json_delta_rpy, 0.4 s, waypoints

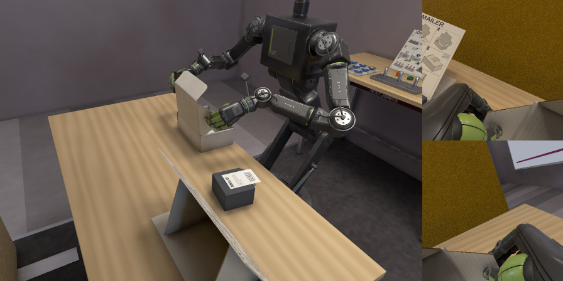R 527 -213 189, 56 65 -50, 79 -60 11, 0, tips 15 40 124, 21 52 126, 4 52 125, -14 52 123, -27 49 109. L 532 114 186, 53 -68 -52, -82 -56 -10, 0, tips 16 -42 124, 18 -54 125, 4 -53 125, -13 -52 122, -28 -50 109. Base. Camera 1050 1003 729, -43 -73 -53, -87 50 3

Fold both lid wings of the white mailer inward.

{"right": {"position": {"x": -10.7, "y": 4.7, "z": 0.5}, "rotation": {"roll": 2.4, "pitch": 0.6, "yaw": -15.8}, "thumb": {"thumb_x": 4.5, "thumb_y": 36.4, "thumb_z": -20.1}, "index": {"index_x": -2.0, "index_y": -21.4, "index_z": -11.1}, "middle": {"middle_x": 0.5, "middle_y": -9.9, "middle_z": -5.2}, "ring": {"ring_x": 2.4, "ring_y": -10.9, "ring_z": -5.3}, "little": {"little_x": -0.1, "little_y": 0.6, "little_z": -0.1}}, "left": {"position": {"x": -12.6, "y": -7.1, "z": -4.5}, "rotation": {"roll": -1.4, "pitch": 0.8, "yaw": 15.0}, "thumb": {"thumb_x": 3.3, "thumb_y": -34.8, "thumb_z": -19.9}, "index": {"index_x": 0.7, "index_y": 17.3, "index_z": -7.8}, "middle": {"middle_x": 0.8, "middle_y": 12.2, "middle_z": -6.5}, "ring": {"ring_x": 1.9, "ring_y": 8.2, "ring_z": -3.7}}, "base": {"forward": 0.0, "left": 0.3, "turn_left": 0.0}}
